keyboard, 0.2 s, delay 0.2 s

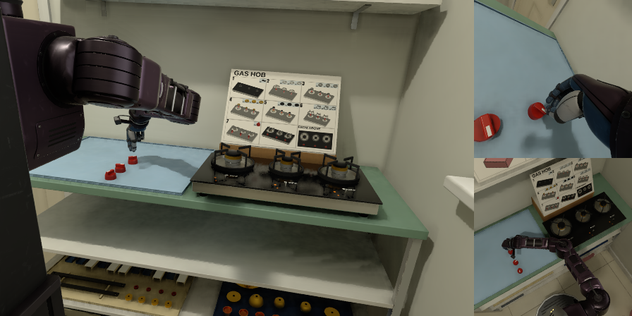R -361 357 1066, 0 100 0, -51 0 86, 3, tips 13 35 102, 19 50 104, 5 50 104, -8 34 53, -18 33 48. Base. Camera 417, 2 33 94, 100 -6 0

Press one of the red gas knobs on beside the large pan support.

> d1 z15 little 0 0 1
